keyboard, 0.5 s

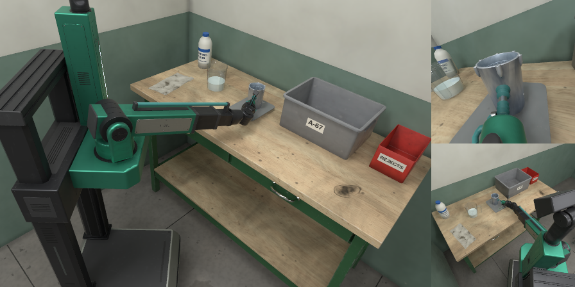R 256 857 1472, 32 0 95, 95 0 -32, 0. Camera 1848, 4 62 78, 100 -6 0

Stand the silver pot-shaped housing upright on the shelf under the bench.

> r14 i1
